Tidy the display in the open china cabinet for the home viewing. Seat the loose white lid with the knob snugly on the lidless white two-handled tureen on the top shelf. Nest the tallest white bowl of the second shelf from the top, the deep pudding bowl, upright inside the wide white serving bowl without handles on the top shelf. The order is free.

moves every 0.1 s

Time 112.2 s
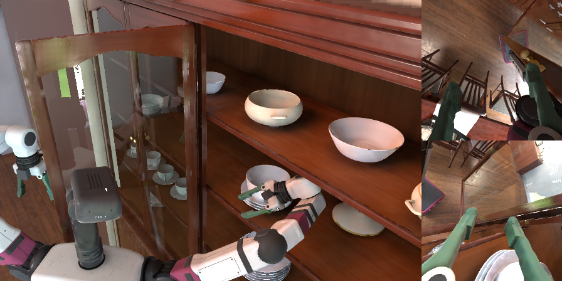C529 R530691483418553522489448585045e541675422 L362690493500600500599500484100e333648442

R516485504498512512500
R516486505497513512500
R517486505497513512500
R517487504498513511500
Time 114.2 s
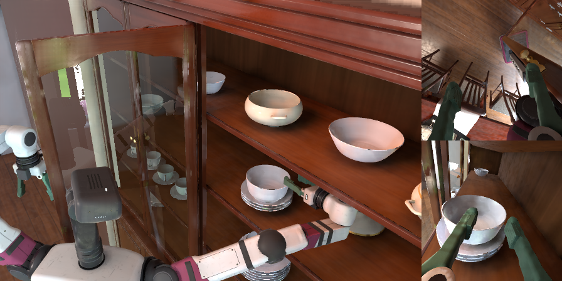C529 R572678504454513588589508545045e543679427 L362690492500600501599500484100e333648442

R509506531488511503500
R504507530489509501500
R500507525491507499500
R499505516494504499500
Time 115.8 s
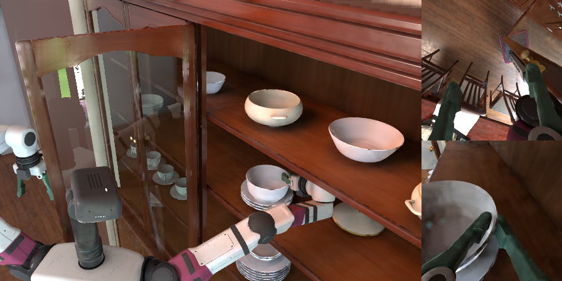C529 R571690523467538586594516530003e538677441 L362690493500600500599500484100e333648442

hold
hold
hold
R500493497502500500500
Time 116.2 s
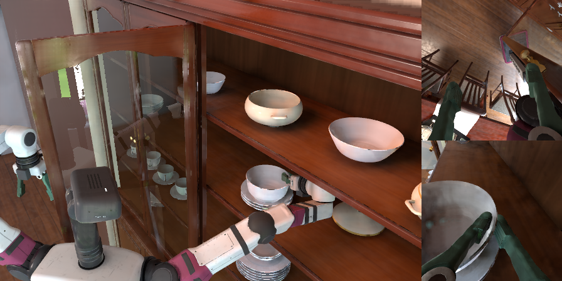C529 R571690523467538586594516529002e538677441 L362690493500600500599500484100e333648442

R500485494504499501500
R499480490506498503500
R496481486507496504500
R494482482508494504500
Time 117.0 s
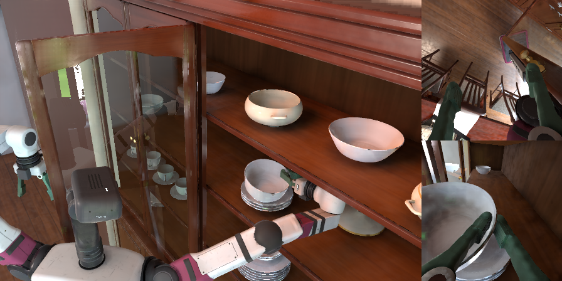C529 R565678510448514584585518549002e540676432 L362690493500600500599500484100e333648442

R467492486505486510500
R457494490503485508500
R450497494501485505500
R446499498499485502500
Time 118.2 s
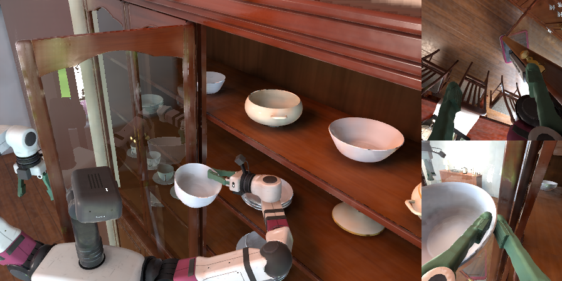C529 R500676508416511553554518582002e544682418 L362690493500600500599500484100e333648442

R453481492504497505500
R455476490505498507500
R458472488506499508500
R462468487507501510500
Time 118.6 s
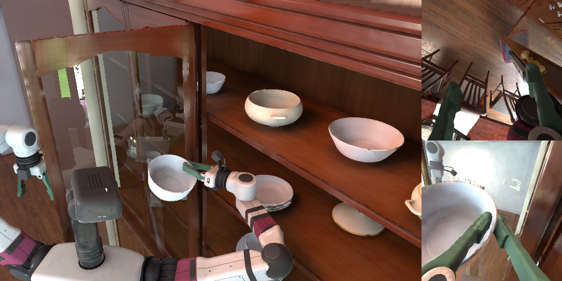C529 R480665504414498552551515585002e545684419 L362690493500600500599500484100e333648442

R466465486507502512500
R473463486506504513500
R480463488505505512500
R487466491504505510500
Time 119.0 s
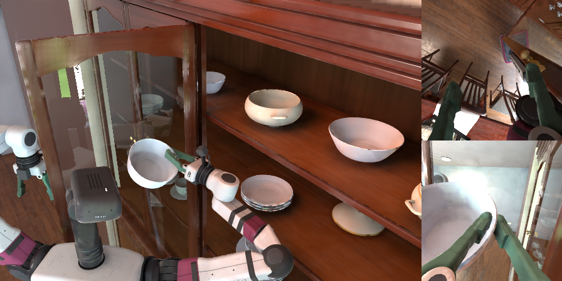C529 R469648498420479556553516583002e547688422 L362690493500600500599500484100e333648442

R491470493502505508500
R494474495500505505500
R496477496498505502500
R497478496496504500500
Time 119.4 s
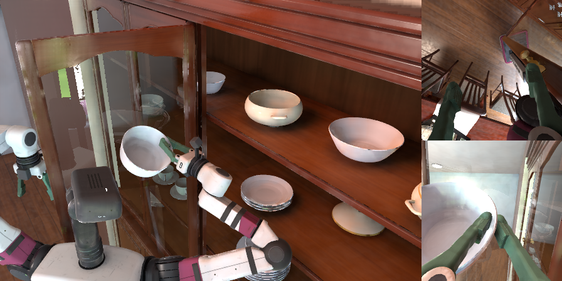C529 R467638496425476562559518579002e547689429 L362690493500600500599500484100e333648442

R497479496495504499500
R500480496494504497500
R504480497494504496500
R508480498494504495500
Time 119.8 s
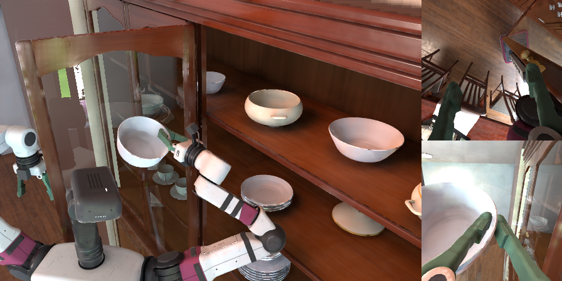C529 R467629494428486568565520573002e545685441 L362690493500600500599500484100e333648442

R511480499493504495500
R514479500493504495500
R517478502494504495500
R519475504495505496500
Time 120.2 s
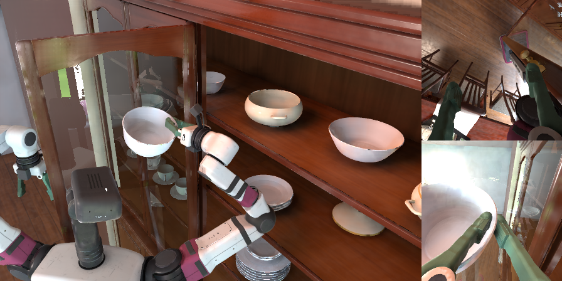C529 R474620495431501572571520568002e539678453 L362690493500600500599500484100e333648442

R522472505495506496500
R524467507496507497500
R526463508497508499500
R526462508498509500500
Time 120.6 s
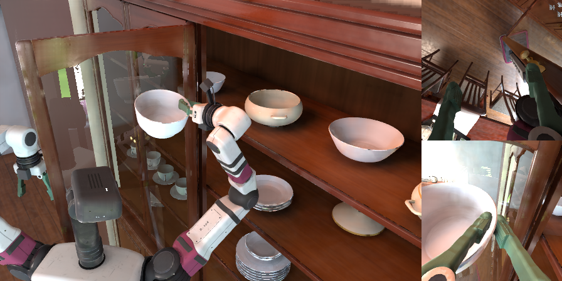C529 R485606498437510577578518560002e527665462 L362690493500600500599500484100e333648442

R525461508499510501500
R524462507499511503500
R523464505500513504500
R521469503500514504500
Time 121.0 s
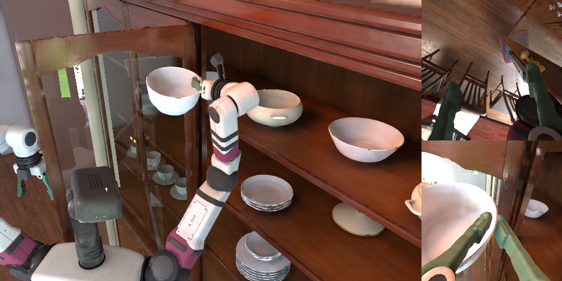C529 R494592501450511586586520548002e511648460 L362690493500600500599500484100e333648442

R520474501499515504500
R519481499498516504500
R518487497498517503500
R515492497498515502500
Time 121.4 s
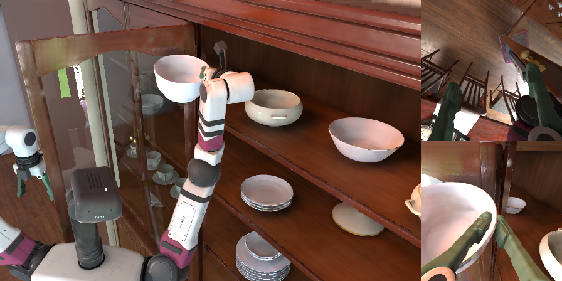C529 R501585500469514594593523528002e499637451 L362690493500600500599500484100e333648442

R512496498498511502500
R508497499499507503500
R504498500
hold
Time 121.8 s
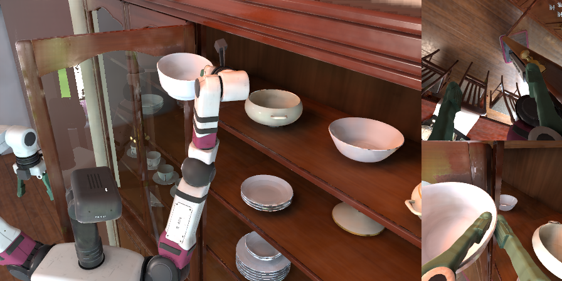C529 R503585500476516596595524520002e495634448 L362690493500600500599500484100e333648442

hold
R501498499500500501500 L500499499
R500494499e499494498 L499495499e500495500
R499486498e501488502 L499487499e500487500
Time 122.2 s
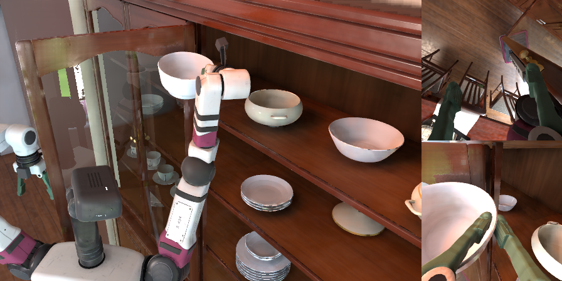C529 R503583500476516596595524520002e495633448 L362688493500600500599500484100e333647442

R499480498e501482502 L499482499e499481500
R500481499e501482501 L500483499e499482500
R501486500e501487500 L500488499e500487500
hold
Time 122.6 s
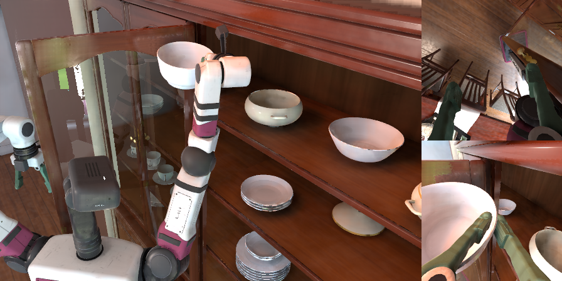C529 R504576500476516596595524520002e495626448 L362682492500600500599500484100e333639442

R500499500
hold
L499499500
R499498499500500502500
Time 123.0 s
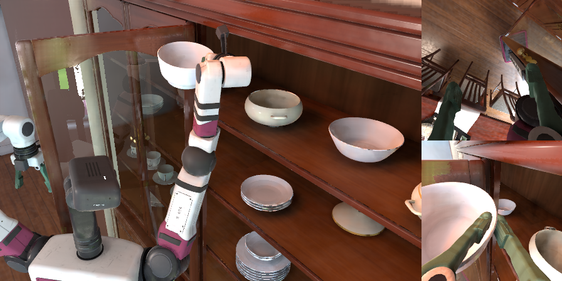C529 R504577500476516596595525520002e496626448 L362682493500600500599500484100e333639442

R500498498500501502500
R504499496500504502500
R509499494499508502500
R514499493498512502500
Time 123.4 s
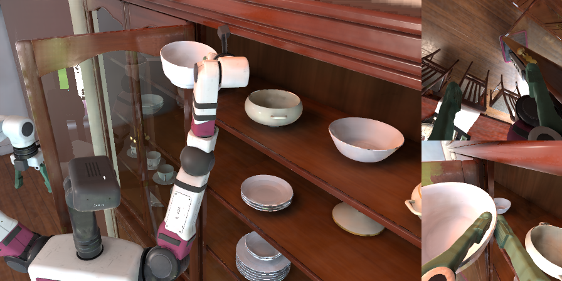C529 R507576499484517597596526511002e495626448 L362682493500600500599500484100e333639442

R517499491498515502500
R517499491498516502500
R517500492498517502500
R517500492499518501500
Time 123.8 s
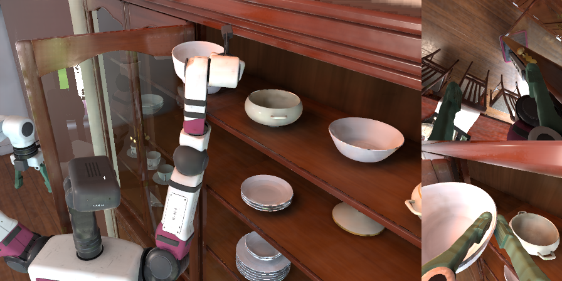C529 R515577495509520598595527486002e491624446 L362682492500600500599500484100e333639442

R517501493499517501500
R517502493499517501500
R517501492500517501500
R517501491501517501500
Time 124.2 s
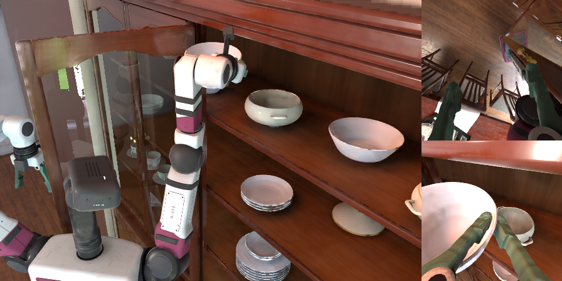C529 R523578492534521592588527461002e488624448 L362682493500600500599500484100e333639442

R517501490502517500500
R517502490502518500500
R516503490502517501500
R516504489503517501500
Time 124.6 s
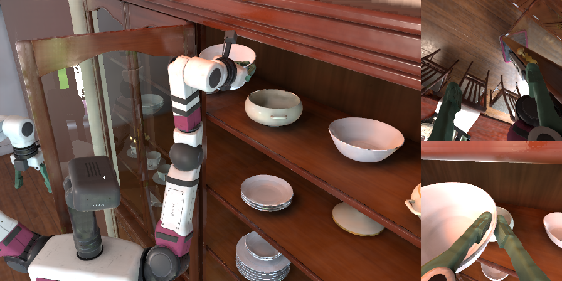C529 R530579488557519580575527440002e487626454 L362682493500600500599500484100e333639442

R516505488504517500500
R516507487505517500500
R517509487505516500500
R518511486505516500500
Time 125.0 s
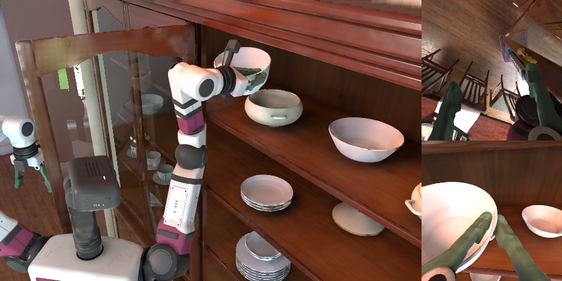C529 R538583482576513564558531425002e490632463 L362682493500600500599500484100e333639442

R520513484505517501500
R522516482505517501500
R526519482505516500500
R533519481504516499500
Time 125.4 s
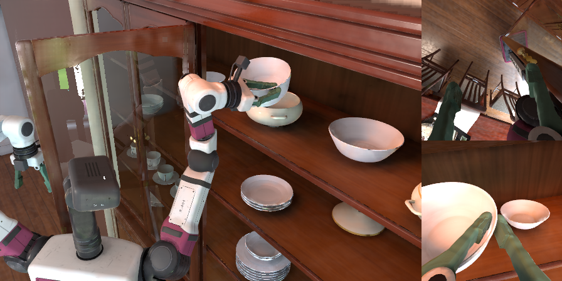C529 R549591475590509543538536415002e498640471 L362682493500600500599500484100e333639442

R539517481502517499500
R544512481500516499500
R546507481498513498500
R546502481497511498500
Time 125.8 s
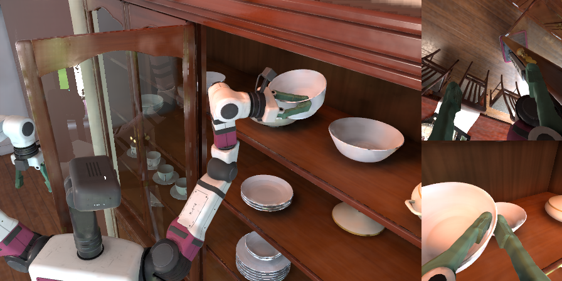C529 R569596466597508521518533407002e511648471 L362682493500600500599500484100e333639442

R545498481497509498500
R544495482496508498500
R542494483495506499500
R538496485493504502500
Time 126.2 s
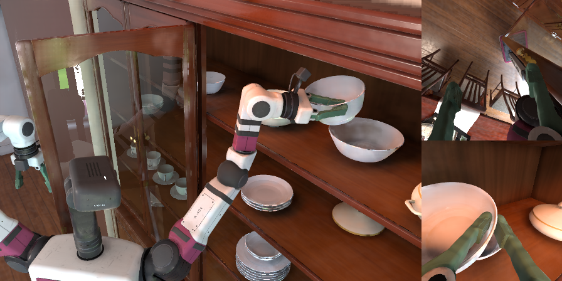C529 R589595459599509509506524403002e518648464 L362681493500600500599500484100e333639442

R532498487492502504500
R523499489493499505500
R515500491494498505500
R509500493495498504500
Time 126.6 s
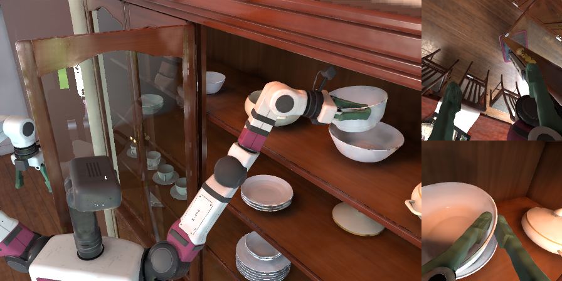C529 R600596454598518506504513401002e516638453 L362681493500600500599500484100e333639442

R504500497497497502500
hold
hold
hold
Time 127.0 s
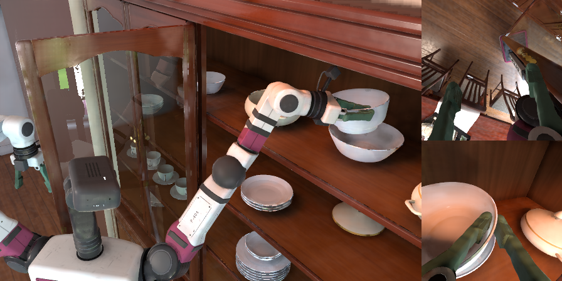C529 R601596454598519508506510401002e515636449 L362681492500600500599500484100e333639442

hold
hold
hold
R497498497502500499500
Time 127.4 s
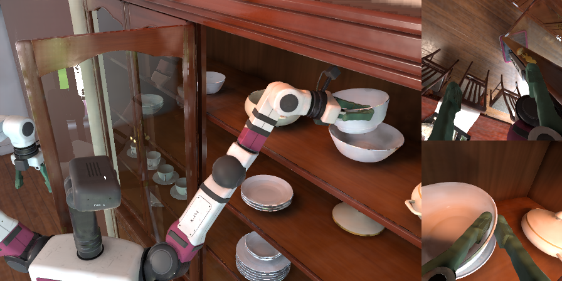C529 R601596454598519508506511401002e515636449 L362681493500600500599500484100e333639442

R496497497
hold
hold
R503504501503501501500 L499500500
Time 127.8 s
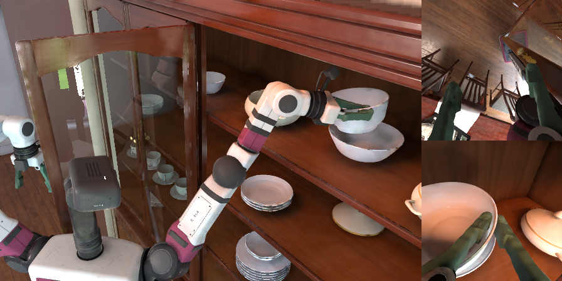C529 R601596453598519508506512401002e515636450 L362681493500600500599500484100e333639442

R509511502505502502500
R513518503504502504500
R514523504502502505500
R512524503501501506500
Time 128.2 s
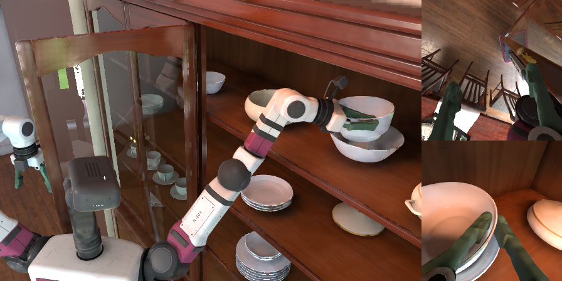C529 R607605455597525506502515401002e519640451 L362681493500600500599500484100e333639442

R510522502501501506500
R506520502500501506500
R502517501500501506500
R500514499501501505500
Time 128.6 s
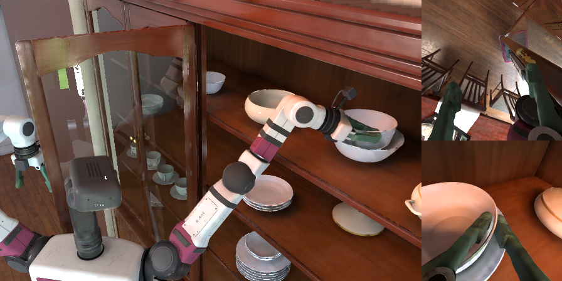C529 R610614456594534504499515401002e522643452 L362681493500600500599500484100e333639442

R500511499501500504500
hold
R499501499
R498499499
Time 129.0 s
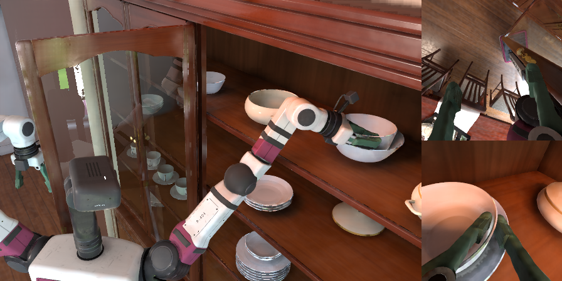C529 R611617456593537504499514401002e523644452 L362681493500600500599500484100e333639442

hold
R498498500500500500514
R498498500500500500509
hold
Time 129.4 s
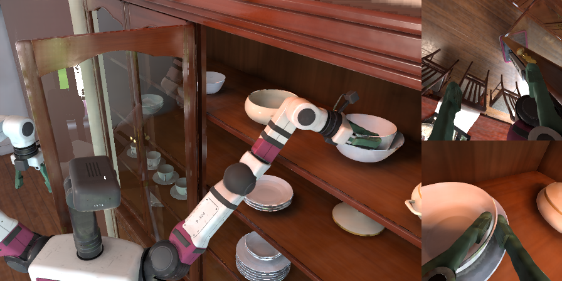C529 R611617456593537504499514401006e522644452 L362681493500600500599500484100e333639442

hold
R499500500
hold
hold
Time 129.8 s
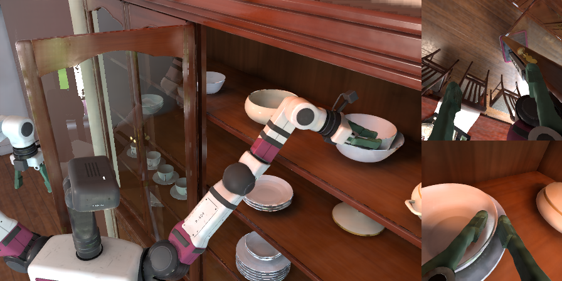C529 R610617456593537504499514401015e523644452 L362682493500600500599500484100e333639442

hold
hold
hold
hold
hold
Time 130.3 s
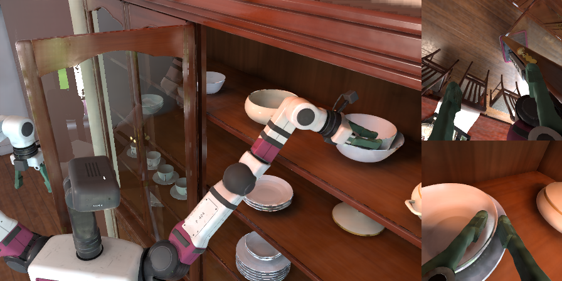C529 R610617456593537504499514401015e523644452 L362681492500600500599500484100e333639442

R501500500
R502501501
hold
hold
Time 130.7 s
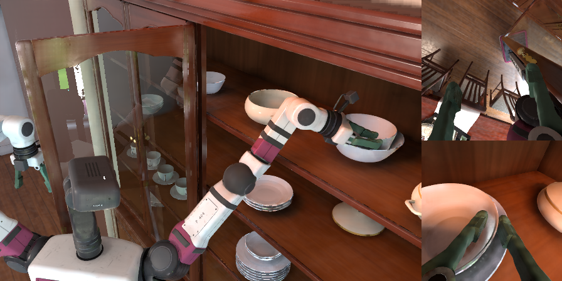C529 R611617456593537504499514401015e522644452 L362681493500600500599500484100e333639442

hold
R496492500500501497504
R492483500500501494503
R488477500500500492500
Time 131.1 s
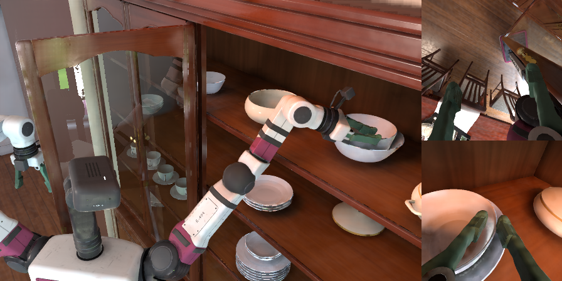C529 R609612456595531504499514401015e522644453 L362681492500600500599500484100e333639442

R485474501500500491514
R478471504503498490500
R472470508505495490531
R467475514507492491500
